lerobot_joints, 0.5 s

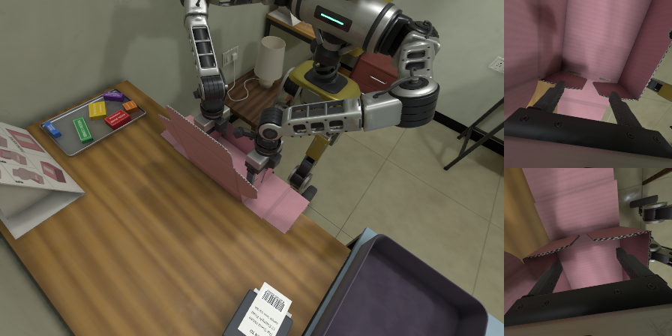R joints 94 25 -120 86 -84 62 -31, 478 -124 850, 1 0 -100, -100 -1 -1, 100. L joints 95 19 -117 82 -81 66 -30, 485 83 873, 0 0 -100, -100 -1 0, 83. Torso joints 428. Base. Camera 869 283 1500, -50 -30 -82, -64 76 11
{"right_j1.pos": 93.9, "right_j2.pos": 25.0, "right_j3.pos": -119.8, "right_j4.pos": 86.2, "right_j5.pos": -84.5, "right_j6.pos": 61.9, "right_j7.pos": -31.4, "right_grip.pos": 91, "left_j1.pos": 94.8, "left_j2.pos": 19.0, "left_j3.pos": -116.9, "left_j4.pos": 82.0, "left_j5.pos": -81.2, "left_j6.pos": 65.7, "left_j7.pos": -29.6, "left_grip.pos": 75, "t1.pos": 427.6, "forward.pos": 0.0, "left.pos": 0.0, "turn_left.pos": 0.0}

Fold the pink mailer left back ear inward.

{"right_j1.pos": 102.2, "right_j2.pos": 42.2, "right_j3.pos": -119.4, "right_j4.pos": 99.3, "right_j5.pos": -83.0, "right_j6.pos": 61.7, "right_j7.pos": -50.5, "right_grip.pos": 91, "left_j1.pos": 94.5, "left_j2.pos": 18.3, "left_j3.pos": -119.6, "left_j4.pos": 82.3, "left_j5.pos": -81.0, "left_j6.pos": 63.1, "left_j7.pos": -28.9, "left_grip.pos": 67, "t1.pos": 425.3, "forward.pos": 0.0, "left.pos": 0.0, "turn_left.pos": 0.0}
